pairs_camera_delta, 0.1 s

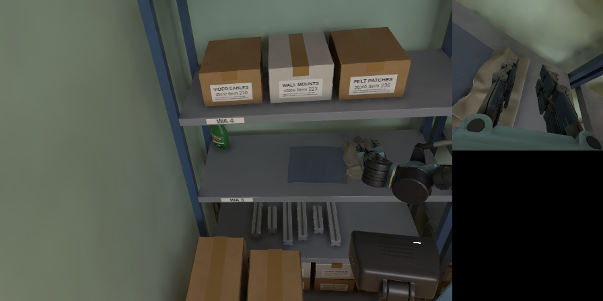R 523 -9 1300, 27 -29 92, 87 -33 -36, 39. Camera 958, -12 -78 -62

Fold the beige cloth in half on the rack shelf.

position x=-9 y=-14 z=+35 rotation rx=+1.7 ry=-2.8 rz=+4.7
